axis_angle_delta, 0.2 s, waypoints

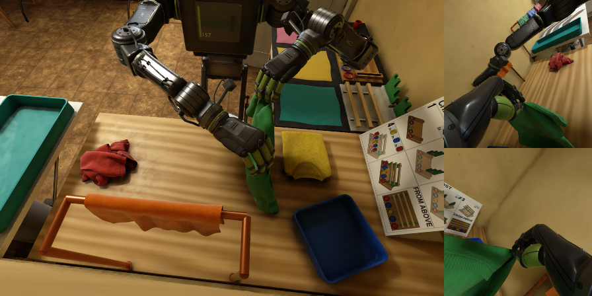R 657 169 343, 32 51 -80, 42 68 60, 0, tips 16 48 121, 22 58 126, 4 49 123, -12 50 121, -28 52 109. L 432 166 344, 20 -23 -95, -63 71 -30, 0, tips 16 -45 122, 24 -56 126, 4 -53 124, -13 -50 122, -28 -51 109. Base. Camera 907 92 812, -51 -5 -86, -10 100 0

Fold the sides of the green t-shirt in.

right position: 0.1 -2.4 -2.2; rotation: -0.85 0.53 0.01 1.6; thumb: 0.3 2.0 -1.1; index: -0.2 -1.9 -0.8; middle: 0.1 -0.1 -0.1; ring: 0.0 0.0 0.0; little: 0.0 0.0 0.0
left position: 0.2 -2.4 -2.1; rotation: 0.63 0.63 -0.44 1.1; thumb: 0.2 -2.5 -1.3; index: -0.5 1.7 -0.7; middle: 0.0 0.7 -0.4; ring: 0.0 -0.1 0.0; little: 0.0 0.0 0.0
base: 0.0 0.0 0.0
